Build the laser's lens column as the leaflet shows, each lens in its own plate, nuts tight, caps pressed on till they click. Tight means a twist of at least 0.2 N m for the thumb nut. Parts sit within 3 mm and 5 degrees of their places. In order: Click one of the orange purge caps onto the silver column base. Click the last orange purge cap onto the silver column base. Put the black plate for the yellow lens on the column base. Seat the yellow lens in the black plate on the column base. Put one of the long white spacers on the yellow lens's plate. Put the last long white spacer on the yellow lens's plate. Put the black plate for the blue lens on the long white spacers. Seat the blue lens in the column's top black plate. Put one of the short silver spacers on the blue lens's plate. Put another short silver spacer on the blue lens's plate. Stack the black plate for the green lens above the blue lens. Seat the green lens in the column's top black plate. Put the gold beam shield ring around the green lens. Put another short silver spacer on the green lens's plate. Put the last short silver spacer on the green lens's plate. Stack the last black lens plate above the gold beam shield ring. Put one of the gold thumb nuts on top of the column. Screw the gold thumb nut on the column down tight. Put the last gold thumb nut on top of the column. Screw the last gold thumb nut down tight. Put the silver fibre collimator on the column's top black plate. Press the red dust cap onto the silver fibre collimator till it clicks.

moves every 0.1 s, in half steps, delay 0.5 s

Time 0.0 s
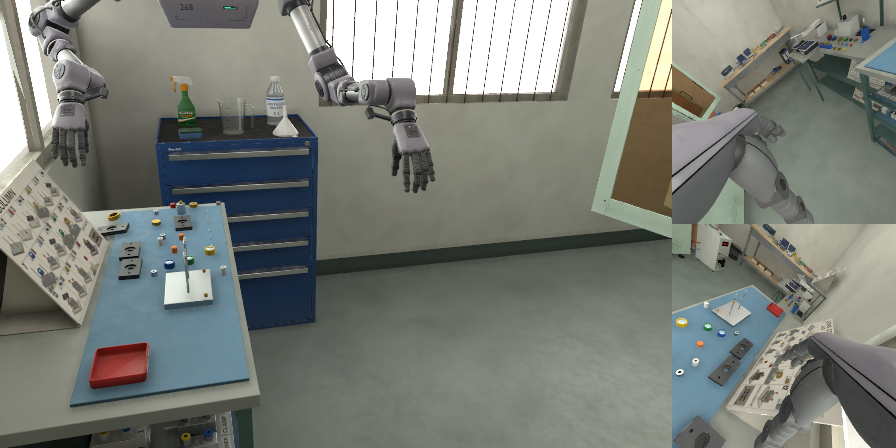C524 R332608595500600500526500403096t515488623i526605624m505606625r484606622l460602603e280533682 L545608566500600500474500597096t515512623i526395624m505394625r484394622l460398603e499565659

hold
B503502502
B511506507
B521513513
B532520519
B541526525
B547529529
B552532533
B555535534
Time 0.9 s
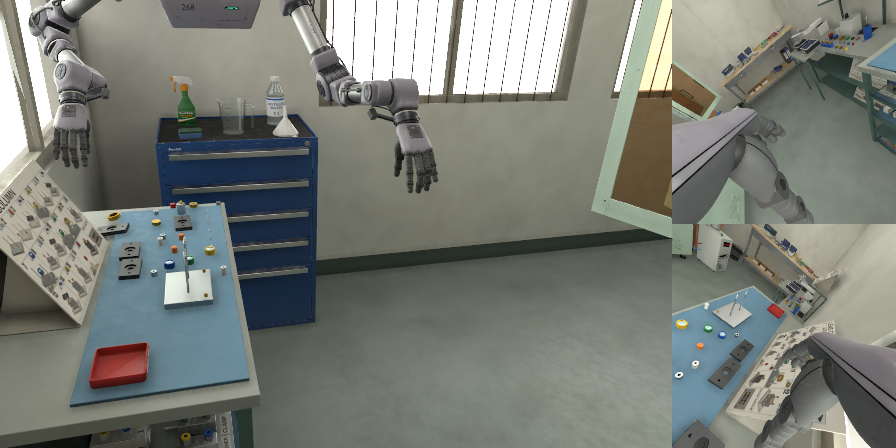C524 R336608591500600500528500404096t515488623i526605624m505606625r484606622l460602603e284533677 L550608565500600500472500596096t515512623i526395624m505394625r484394622l460398603e503565658

B556536535
B554534534
B550531531
B544528528
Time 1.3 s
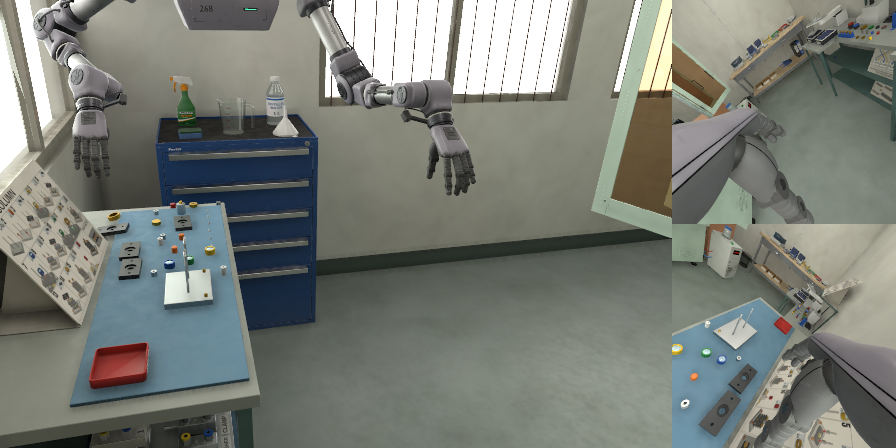C524 R361608570500600500536500407096t515488623i526605624m505606625r484606622l460602603e302533651 L576608562500600500464500593096t515512623i526395624m505394625r484394622l460398603e522565651

B537523523
B527517517
B517511511
B507505505
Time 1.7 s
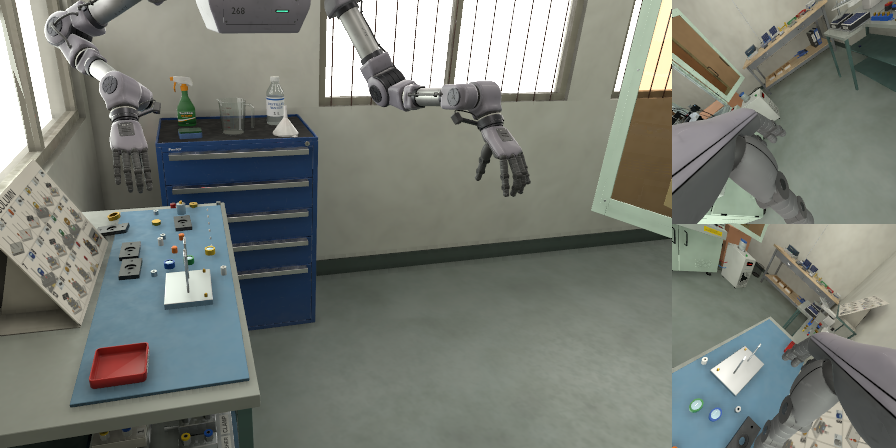C524 R396608546500600500546500411096t515488623i526605624m505606625r484606622l460602603e325533623 L611608562500600500454500589096t515512623i526395624m505394625r484394622l460398603e544565644

hold
hold
hold
hold
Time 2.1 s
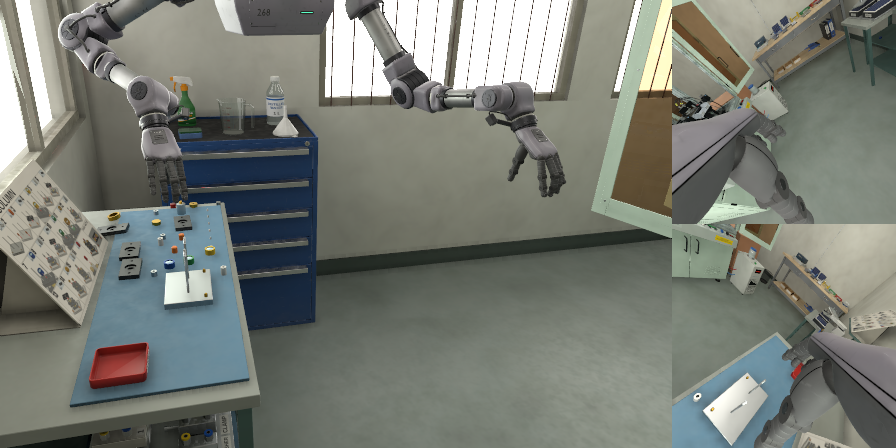C524 R411608538500600500550500413096t515488623i526605624m505606625r484606622l460602603e340533609 L625607563500600500451500587096t515512623i526395624m505394625r484394622l460398603e557565642

hold
hold
Rm500493500r500499500
Rm500467494r502480500l502492504
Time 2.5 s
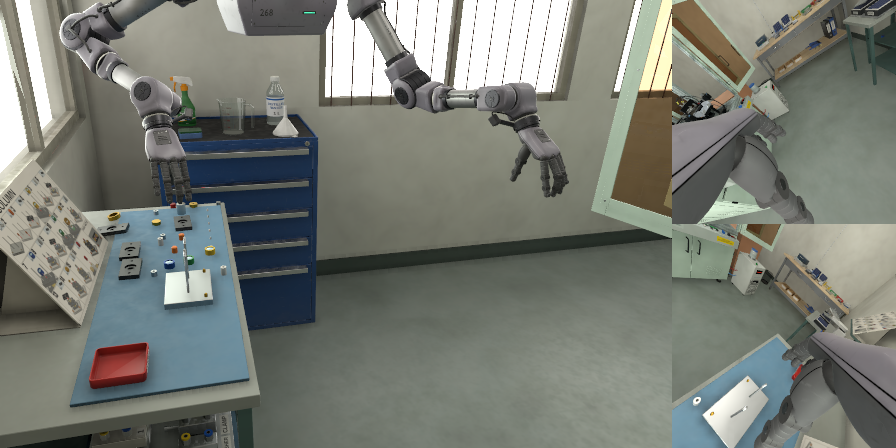C524 R412608538500600500550500413096t515488623i526605624m505606625r484606622l460602603e340533609 L625608563500600500450500587096t515512623i526395624m505394625r484394622l460398603e557565642

Rm500444473r504448487l508464505
Ri500499500m500448456r505437457l512440485
Rm500471460r503457447l511446458
Rm500491477r501484461l505471454
Rm500497492r500499483l501494472
Rm500499494r500500494l500501490
R500498500501500502500t500501500i499494501m500500496l500501496
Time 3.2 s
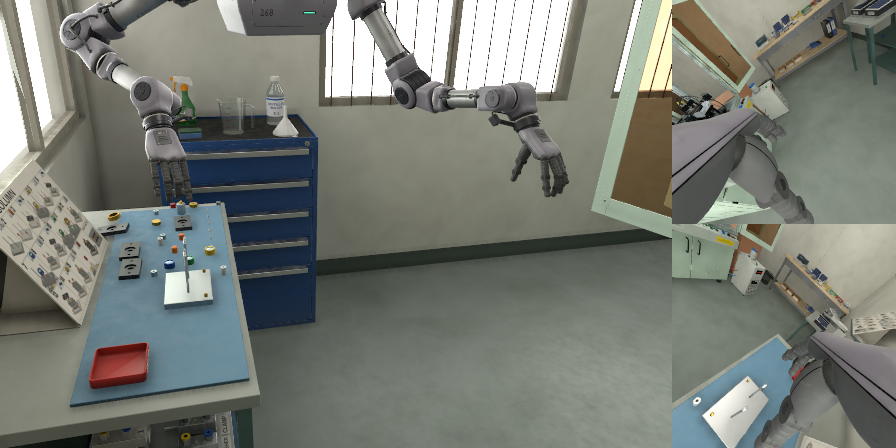C524 R412608538500600500550500413080t515488623i526605624m505561611r487569617l465579610e340533609 L626608563500600500450500587096t515512623i526395624m505394625r484394622l460398603e558565642

R504486500503496512500t500505501i499491501l500501497
R509476499505494523500t500508501i499489501
R518488503508492528500t500510501i499489500
R525508506509490530500t500511500i499489500
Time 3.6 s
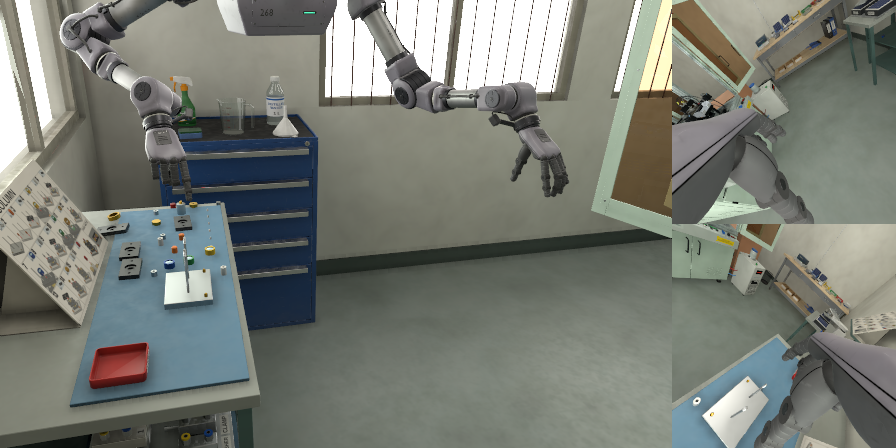C524 R412608538500600500550500413071t515488623i526604624m505543578r489540569l473537563e340533609 L626608563500600500450500587096t515512623i526395624m505394625r484394622l460398603e558565642

R532526510509490530500t500511500i499489500
R528536511511490533500t500511500i499489500
R513546518515486535500t500511500i499489500
R479548523520484532500t500511500i499489500
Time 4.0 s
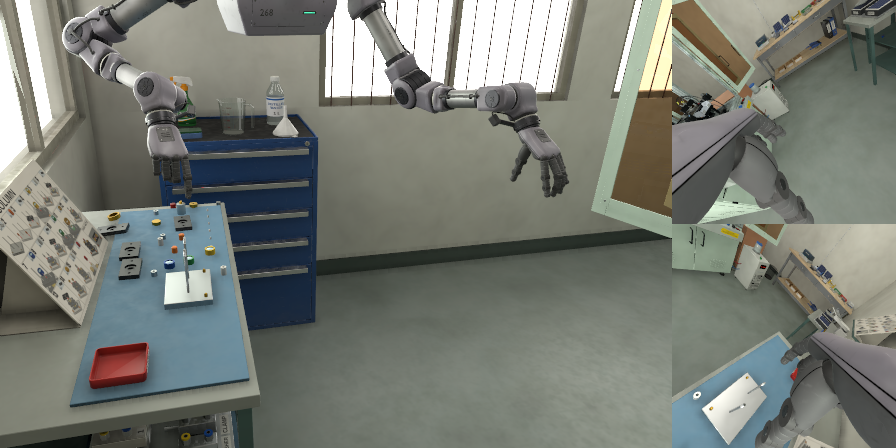C524 R412605538489599502552507415060t515494624i525594626m505543575r489540566l473538560e348544613 L625608563500600500450500587096t515512623i526395624m505394625r484394622l460398603e558565642

R448548530524484530500t500511500i500495500
R429544530522484528500t500509500i500495500
R422544537524482523500t500508500i500496500
R412544544527482516500t500503500i499492499m500500499r500500499
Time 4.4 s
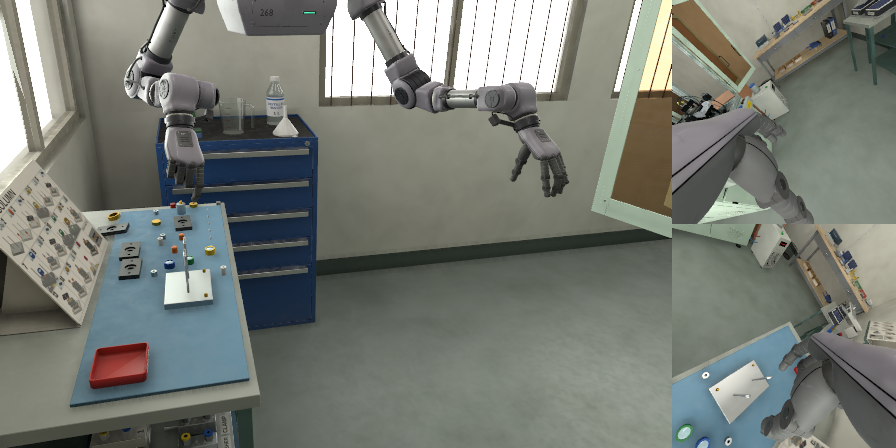C524 R417611540464593508555528421037t515509624i523578626m505543575r489540566l473538560e382569625 L626607564500600500450500587096t515512623i526395624m505394625r484394622l460398603e558565642

R406544549530482510500t500498500i500499500m500500499r500500499
R412542552530482507500t500501500m500501500r500500501
R421542559530480503500t500506499i500496499m500500501r500500501
R437542561529478494500t501517496i499485495m500500498r500500498l500500498
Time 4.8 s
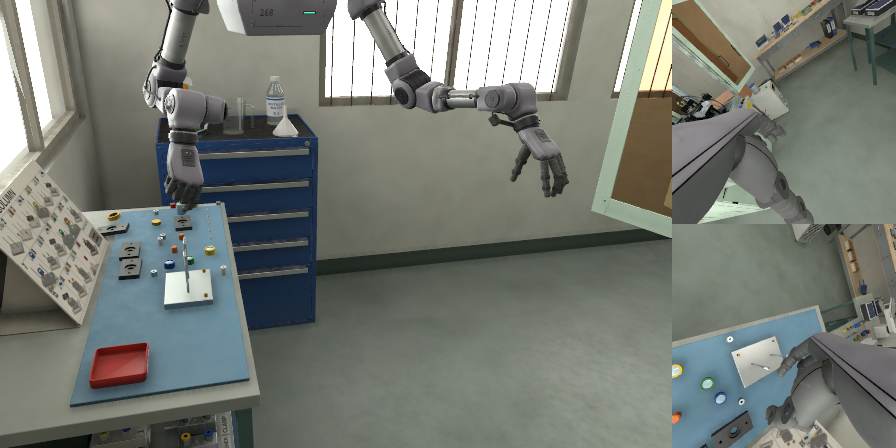C524 R403621548445582518556551435022t515521624i523571626m505543575r489540566l473538560e377567624 L626608563500600500450500587096t515512623i526395624m505394625r484394622l460398603e558565642

R448540561528478487500t500501500i500501500m500499500r500500499l500499500
R458538562527478483500l500500501
R471538563525480480500m500500501r500500501l500500501
R484534557520480476500r500500501
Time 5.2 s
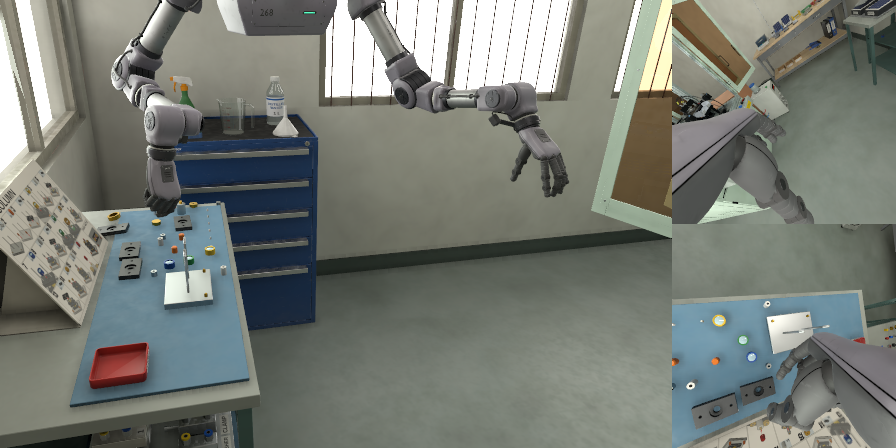C524 R386629558438574526559566454021t515521624i522569625m505544574r489540566l473538560e357553620 L626608563500600500450500587096t515512623i526395624m505394625r484394622l460398603e558565642

R493532554518480472500
R501532551517480471500
R510532550513482468500
R519530545507484465500
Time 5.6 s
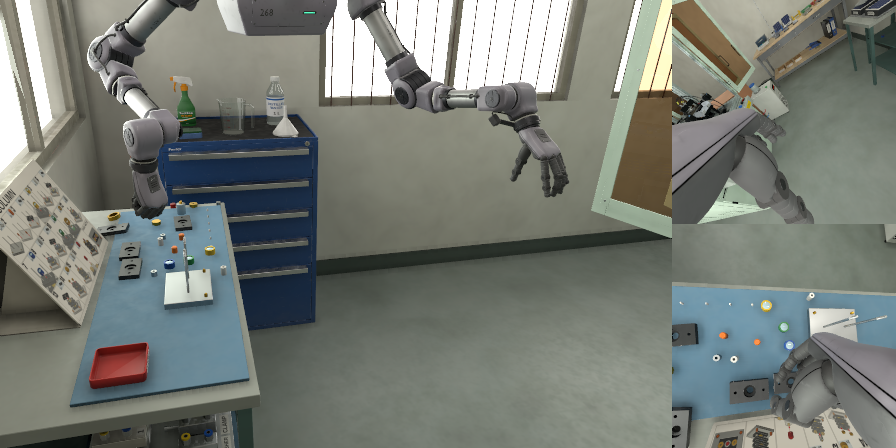C524 R375638573441575531573566481016t515525624i522568625m505543574r489540565l473537560e349544618 L626608563500600500450500587096t515512623i526395624m505394625r484394622l460398603e558565642

R523528540501484464500
R528528534499486465500
R533528534499486465500
R536528534498486463500
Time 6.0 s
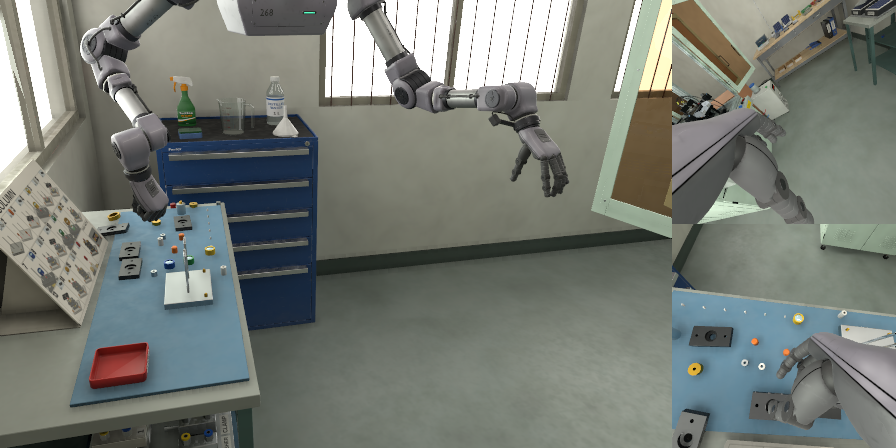C524 R375645583451581532585553498018t515523624i522569625m505543574r489540566l473538560e347542619 L626608563500600500450500587096t515512623i526395624m505394625r484394622l460398603e558565642

R534526531497486464500
R529524527499488468500
R520518521500490477500
R511508510500494488500
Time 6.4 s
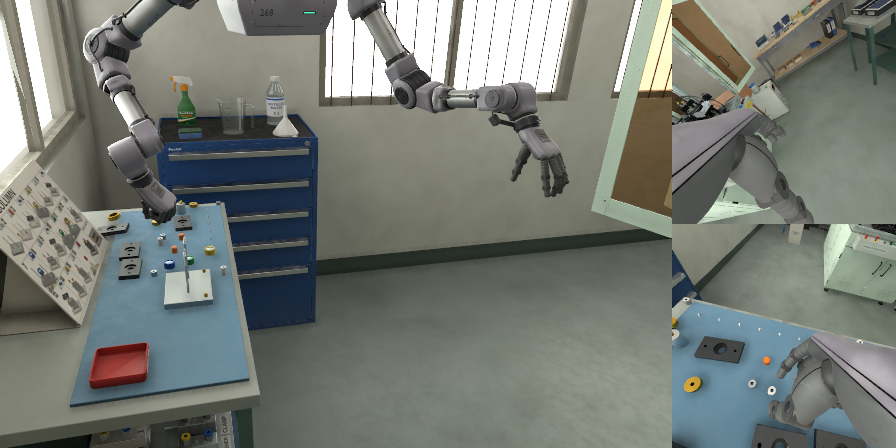C524 R381651591469591529595529509018t515523624i522569625m505543574r489540566l473538560e349543622 L626608563500600500450500587096t515512623i526395624m505394625r484394622l460398603e558565642

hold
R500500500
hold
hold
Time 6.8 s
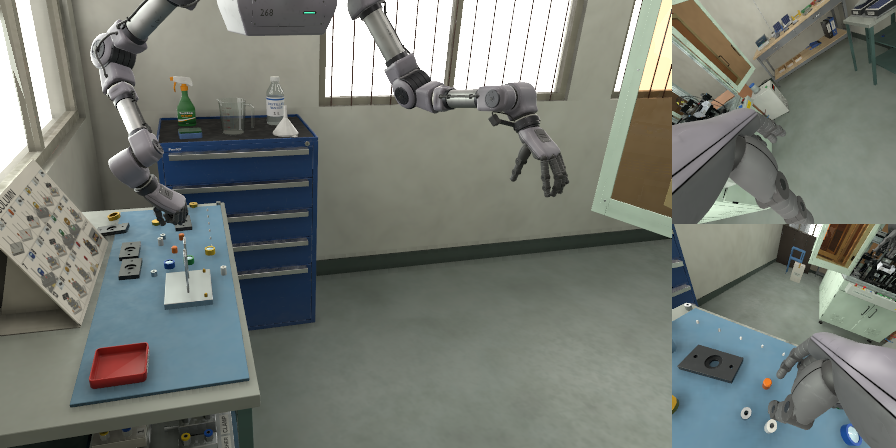C524 R388657597489596525598506518018t515523624i522569625m505543574r489540566l473538560e352546623 L626608563500600500450500587096t515512623i526395624m505394625r484394622l460398603e558565642

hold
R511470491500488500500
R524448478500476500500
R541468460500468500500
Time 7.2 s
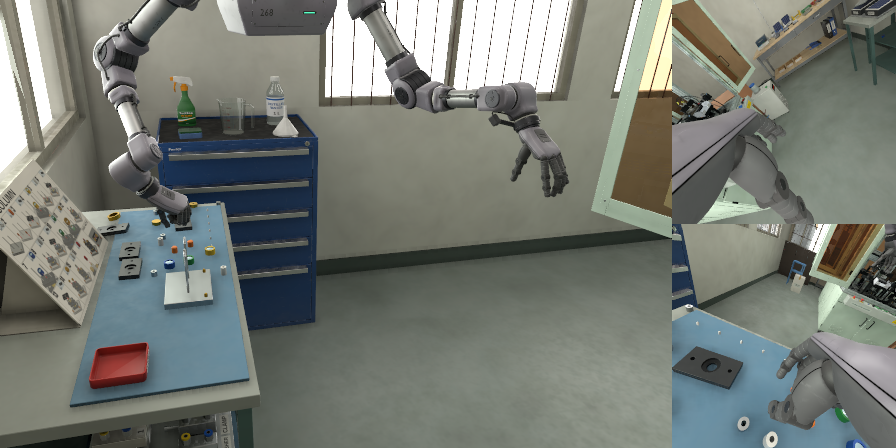C524 R389657598492597525598503520018t515523624i522569625m505543574r489540566l473538560e352547623 L626608563500600500450500587096t515512623i526395624m505394625r484394622l460398603e558565642

R554506447500464500500
R555532449500466500500
R539538464500474500500
R522526482502484499500
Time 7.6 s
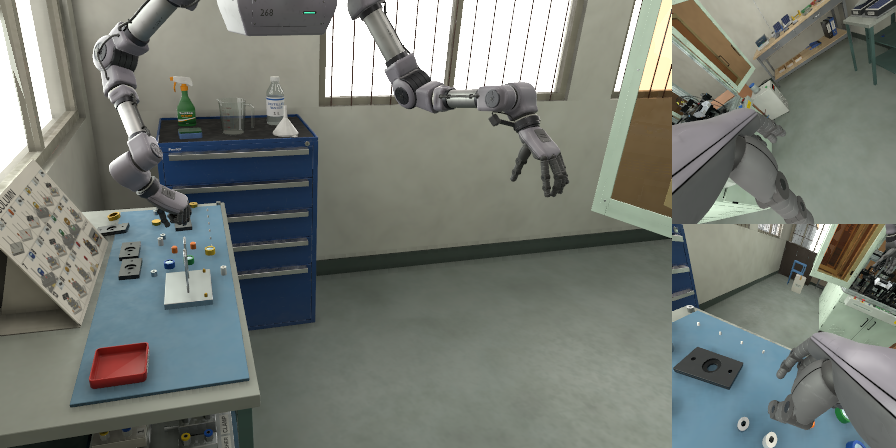C524 R391653597490597524597503526018t515523624i522569625m505543574r489540566l473538560e350545622 L626608564500600500450500587096t515512623i526395624m505394625r484394622l460398603e558565642

hold
hold
hold
R500502500
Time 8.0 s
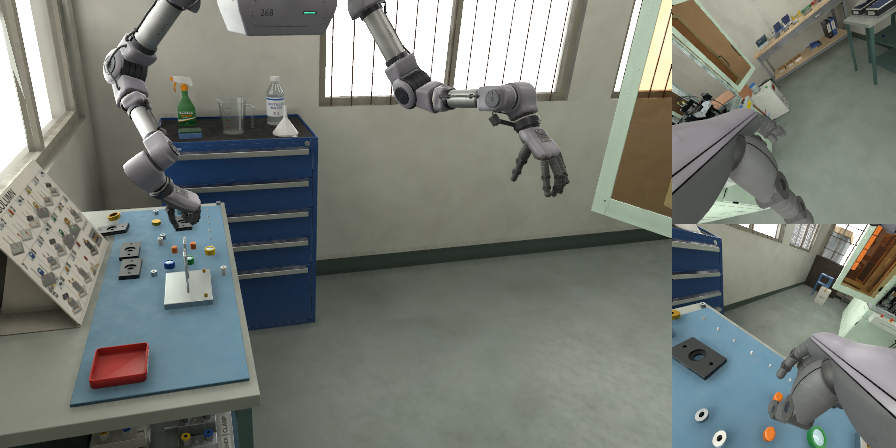C524 R400655587485597521588503548018t515523624i522569625m505543574r489540566l473538560e365560619 L626608563500600500450500587096t515512623i526395624m505394625r484394622l460398603e558565642

hold
hold
hold
R504522507499500503500
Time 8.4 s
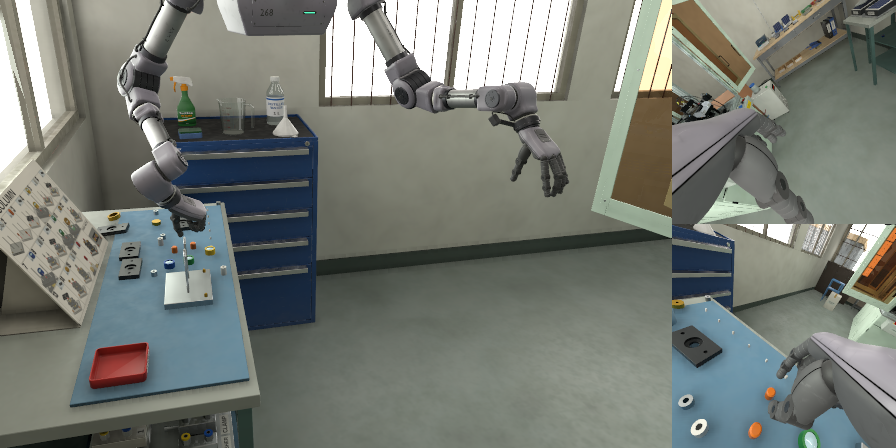C524 R402657585485597521586502552018t515523624i522569625m505543574r489540566l473538560e367562619 L626608563500600500450500587096t515512623i526395624m505394625r484394622l460398603e558565642

R510546512
R513554513
R505542504
R498524501
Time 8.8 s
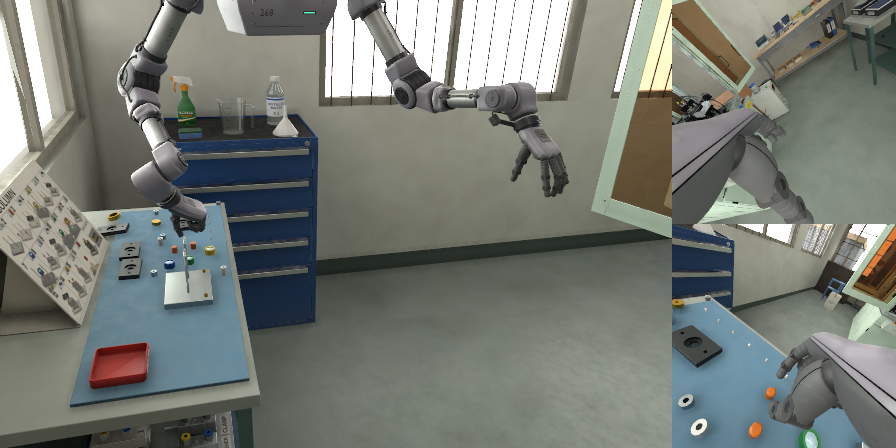C524 R402658585484597521586503552018t515523624i522569625m505543574r489540566l473538560e367562619 L626608563500600500450500587096t515512623i526395624m505394625r484394622l460398603e558565642

hold
hold
hold
Rt500503500i500498500
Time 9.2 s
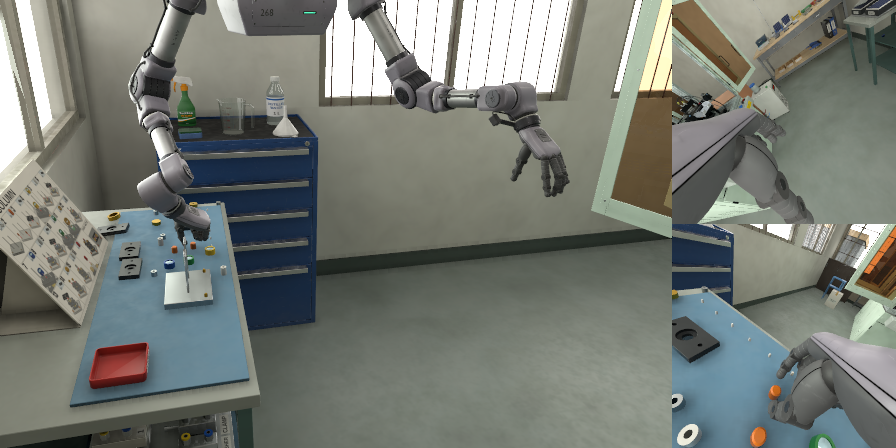C524 R404668587484596521586503552018t515523624i522569625m505543574r489540566l473538560e375567619 L626608563500600500450500587096t515512623i526395624m505394625r484394622l460398603e558565642

Rt500505500i500496500
hold
Rt500504500i500496500
Rt500504500i500496500
Ri500496500
Rt500503500i500496500
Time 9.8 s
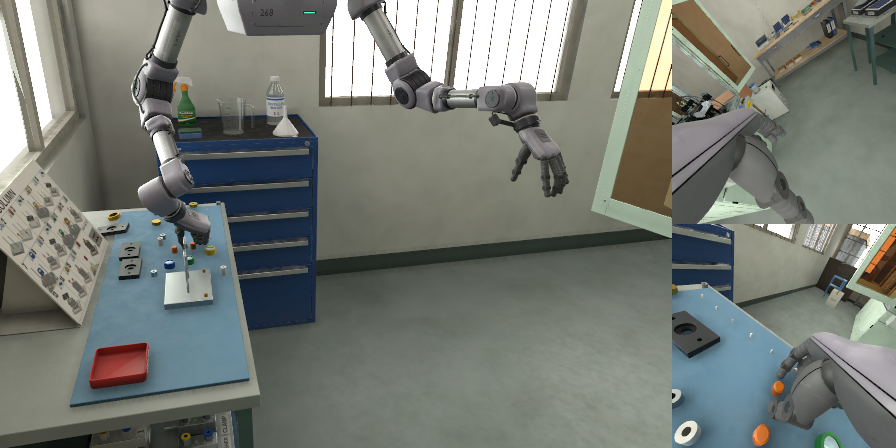C524 R403668587483596521586504552015t515526624i522567625m505543574r489540566l473538560e376567619 L626608563500600500450500587096t515512623i526395624m505394625r484394622l460398603e558565642

Rt500503500i500496500
Rt500504500i500496500
Rt500502500
Rt500505498i499494498r500500499l500500499
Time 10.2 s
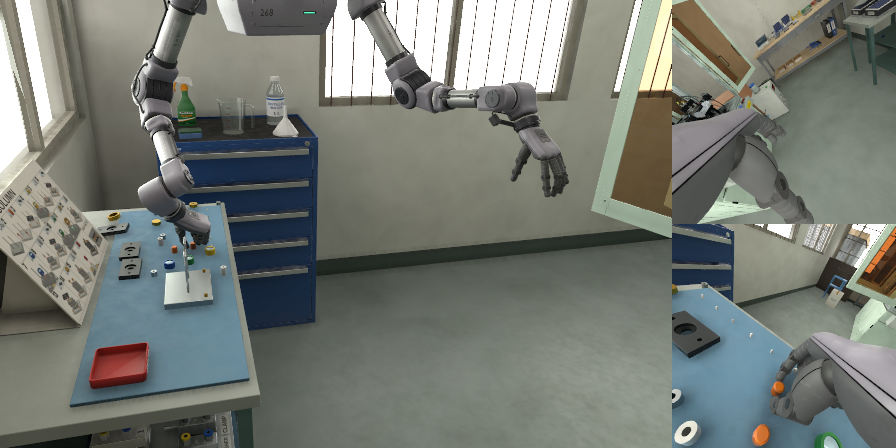C524 R403668587483596521586504552008t515530624i522562625m505543574r489540566l473538560e376567619 L626608563500600500450500587096t515512623i526395624m505394625r484394622l460398603e558565642

Rt501511496i499488495m500500497r500500497l500500497
Rt502517494i499484493
Rm500500497r500500497
Rt503514496i499488495m500500497r500500497l500500498
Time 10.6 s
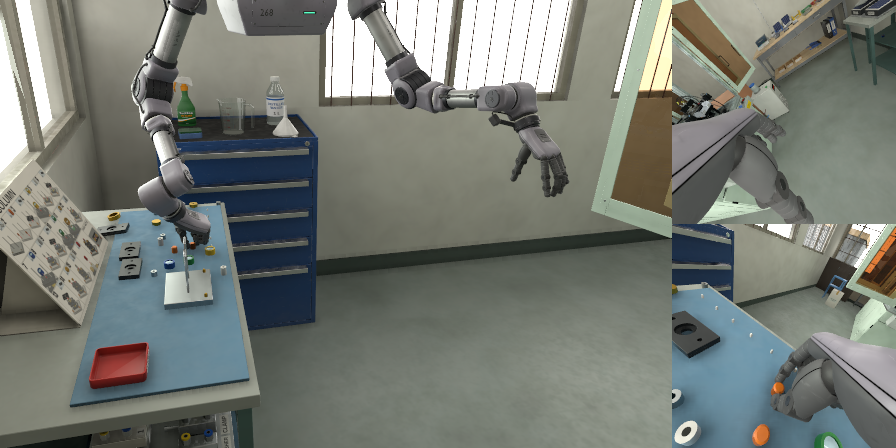C524 R403668587483596521586504552005t515532625i522560626m505543574r489540566l473538560e376567619 L626608563500600500450500587096t515512623i526395624m505394625r484394622l460398603e558565642

R502494499t503506499i499495499m500500497l500500498
R502482499i500495498m500500497r500500497l500500498
R507468493501494502500m500500497r500501497l500500498
R516452480504482507500i499493497m500500497l500501498
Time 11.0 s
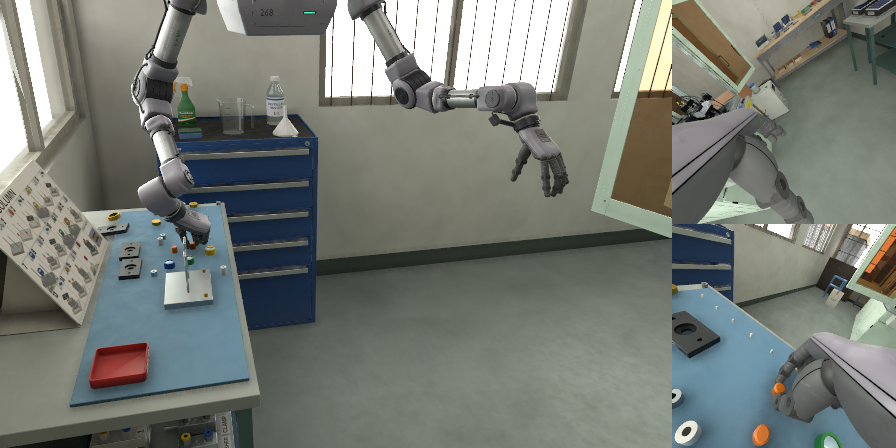C524 R403668587483596521586504552002t513534624i521558625m505543571r489540563l473538557e376567619 L626608563500600500450500587096t515512623i526395624m505394625r484394622l460398603e558565642

R537454461506474510500t502508498m500500497r500501498l500501498
R554474440507472512500t502510497i499491497m500500497r500501498l500501498
R567490425507470512500t502512496i499490496m500501498
R571494420506470513500t503513496i499488496m500501498r500501499l500501499
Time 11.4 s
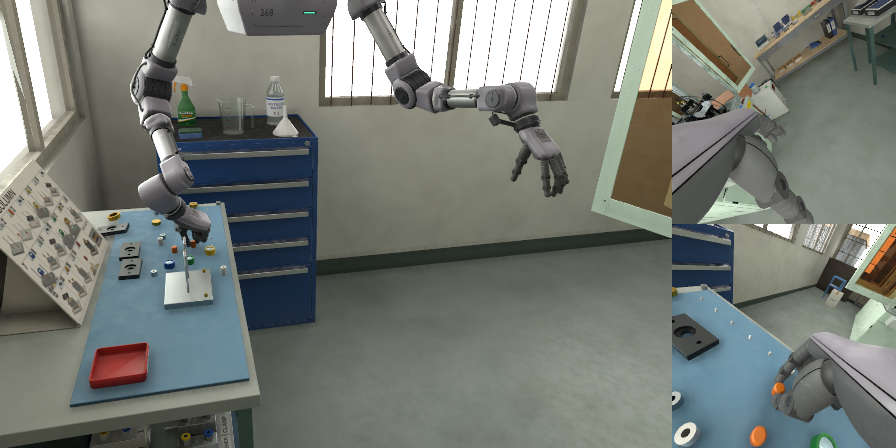C524 R404664587483596520585504553003t514533624i521559625m505544567r489540559l473538554e375567619 L625608564500600500450500587096t515512623i526395624m505394625r484394622l460398603e558565642

R571492420507470515500t503514496i499486495m500501499r500501499l500501499
R567492423507470515500t504515495i499484494
R546486422503472505500l500501499
R509476421500478493500
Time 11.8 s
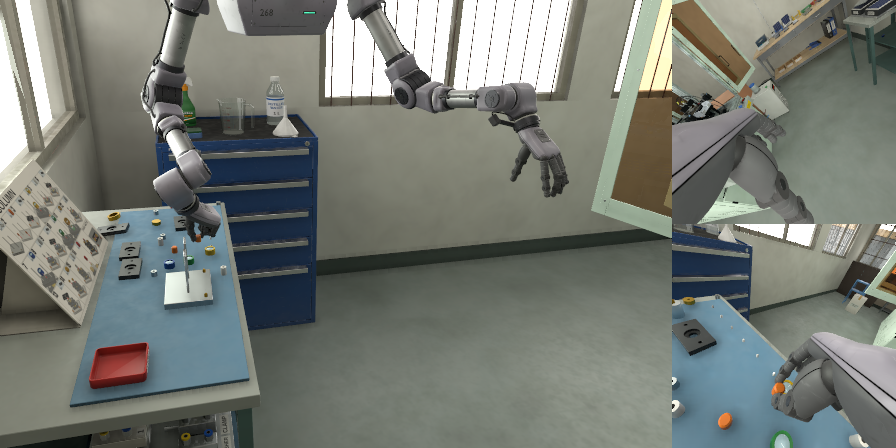C524 R413658575472594520572507569003t514534624i521559625m505544564r488542557l473539552e389574613 L626608563500600500450500587096t515512623i526395624m505394625r484394622l460398603e558565642

R477486434496484482500
R470514453491488475500
R479532473493492478500t503510497i499490496
R489532490t503509498i499491497
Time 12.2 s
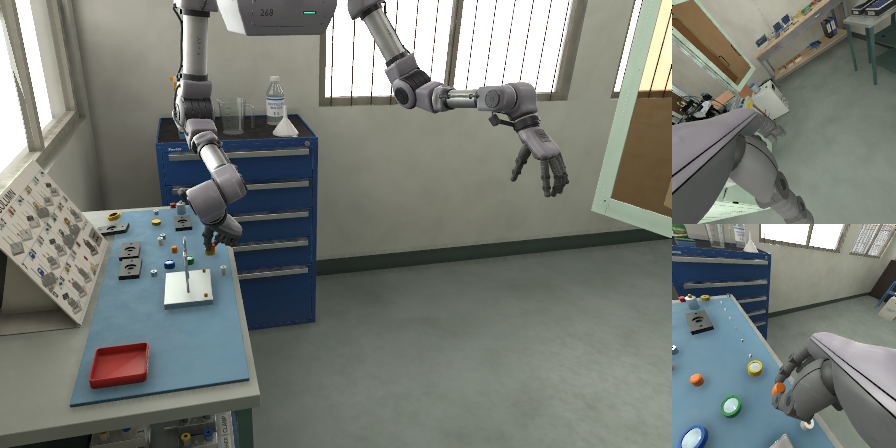C524 R426655557462591515554508584003t514534624i521558625m505545563r488543556l472540551e412579597 L626607563500600500450500587096t515512623i526395624m505394625r484394622l460398603e558565642

R499522498t503511497i499490496
Rt503509497i499491497
R500502500t502507498i499494498
hold
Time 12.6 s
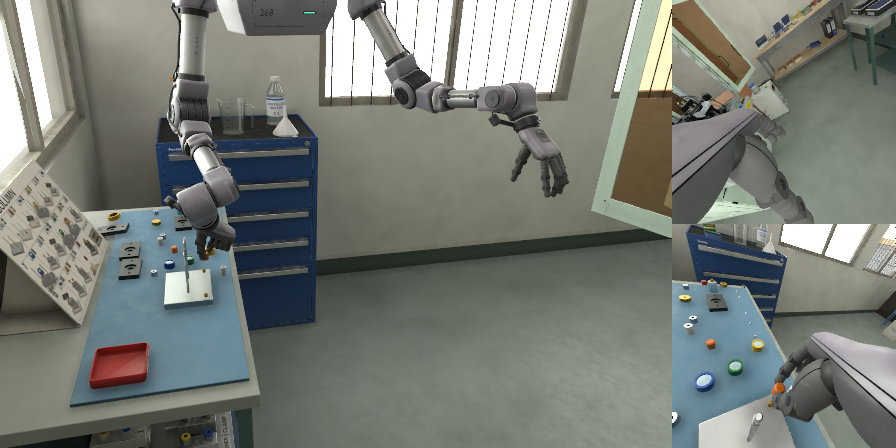C524 R421657548474596510549505587003t514534624i521558625m505545563r488543556l472540551e407577589 L625608564500600500450500587096t515512623i526395624m505394625r484394622l460398603e558565642

Rl500500501
hold
hold
R498502501
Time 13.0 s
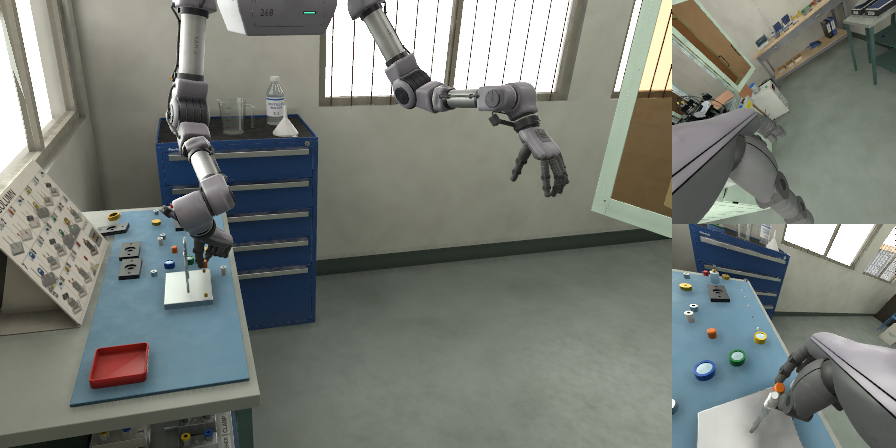C524 R421660548474596509548504587003t515533624i521559625m505545563r488543556l472540551e408577588 L626608563500600500450500587096t515512623i526395624m505394625r484394622l460398603e558565642

R498506501502500499500
R498508501
R500510500
R500512500
R502512499
R500510500
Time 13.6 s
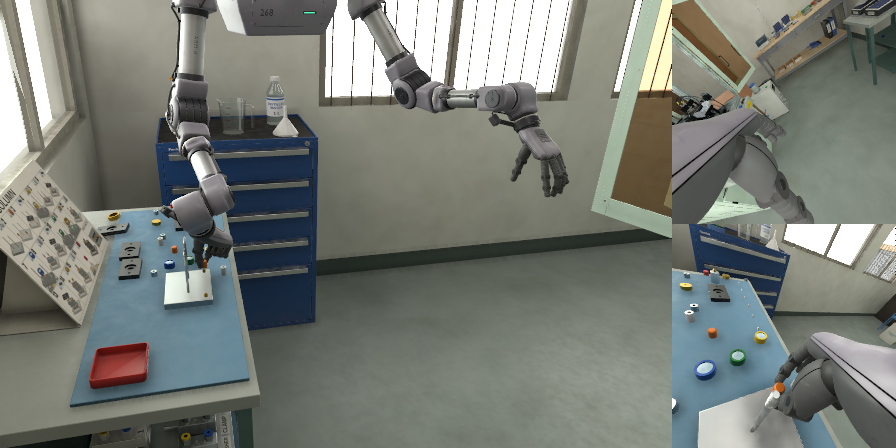C524 R421661548475596510548504587004t515533624i521559625m505545563r488543556l472540552e408577588 L626608563500600500450500587096t515512623i526395624m505394625r484394622l460398603e558565642

R501512502
R500512500
R500512500t502507498i499492497r500500501
R501510502t502509498i499491497
